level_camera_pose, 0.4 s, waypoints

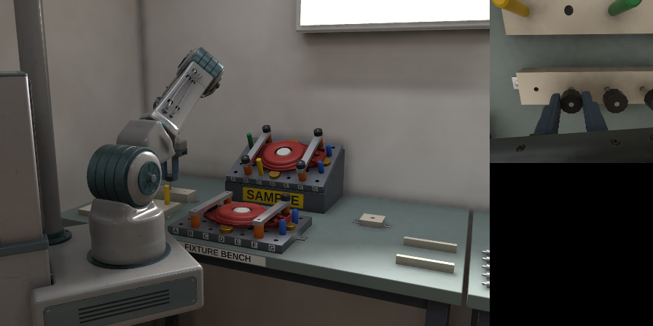R -244 381 1529, 0 100 0, -93 0 36, 27. Base. Camera 455, 0 22 98, 100 0 0
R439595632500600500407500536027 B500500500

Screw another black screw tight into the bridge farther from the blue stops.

R439593632500600500407500536000
